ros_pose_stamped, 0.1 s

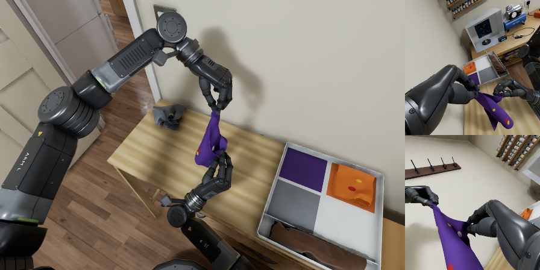R 499 15 1022, 95 20 24, 6 -87 49, 0, tips 14 41 126, 24 53 126, 4 52 128, -10 40 61, -21 39 55. L 551 54 1167, -19 -17 -97, -16 98 -14, 0, tips 14 -41 125, 24 -50 126, 7 -48 125, -10 -43 56, -22 -41 51. Base. Camera 182 -123 1613, 50 31 -81, 47 -88 -5
right_pose: {position: {x: 0.4990, y: 0.0155, z: 1.0222}, orientation: {x: 0.576, y: 0.222, z: 0.777, w: 0.125}}
right_gripper: {position: 0.0000}
right_thumb: {thumb_x: 0.0137, thumb_y: 0.0414, thumb_z: 0.1259}
right_index: {index_x: 0.0236, index_y: 0.0527, index_z: 0.1260}
right_middle: {middle_x: 0.0037, middle_y: 0.0518, middle_z: 0.1279}
right_ring: {ring_x: -0.0098, ring_y: 0.0399, ring_z: 0.0613}
right_little: {little_x: -0.0207, little_y: 0.0391, little_z: 0.0550}
left_pose: {position: {x: 0.5507, y: 0.0540, z: 1.1674}, orientation: {x: 0.071, y: -0.989, z: 0.079, w: 0.102}}
left_gripper: {position: 0.0000}
left_thumb: {thumb_x: 0.0144, thumb_y: -0.0412, thumb_z: 0.1250}
left_index: {index_x: 0.0241, index_y: -0.0504, index_z: 0.1258}
left_middle: {middle_x: 0.0072, middle_y: -0.0478, middle_z: 0.1250}
left_ring: {ring_x: -0.0099, ring_y: -0.0429, ring_z: 0.0558}
left_little: {little_x: -0.0217, little_y: -0.0414, little_z: 0.0508}
base: {forward: 0.0000, left: 0.0000, turn_left: 0.000}

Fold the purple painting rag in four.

right_pose: {position: {x: 0.4990, y: 0.0156, z: 1.0222}, orientation: {x: 0.576, y: 0.222, z: 0.777, w: 0.125}}
right_thumb: {thumb_x: 0.0168, thumb_y: 0.0627, thumb_z: 0.1187}
right_index: {index_x: 0.0215, index_y: 0.0440, index_z: 0.1226}
right_middle: {middle_x: 0.0048, middle_y: 0.0395, middle_z: 0.1217}
right_ring: {ring_x: -0.0098, ring_y: 0.0399, ring_z: 0.0583}
right_little: {little_x: -0.0207, little_y: 0.0391, little_z: 0.0531}
left_pose: {position: {x: 0.5508, y: 0.0541, z: 1.1675}, orientation: {x: 0.071, y: -0.989, z: 0.079, w: 0.102}}
left_thumb: {thumb_x: 0.0162, thumb_y: -0.0582, thumb_z: 0.1187}
left_index: {index_x: 0.0210, index_y: -0.0408, index_z: 0.1220}
left_middle: {middle_x: 0.0057, middle_y: -0.0410, middle_z: 0.1213}
left_ring: {ring_x: -0.0103, ring_y: -0.0425, ring_z: 0.0558}
left_little: {little_x: -0.0212, little_y: -0.0412, little_z: 0.0509}
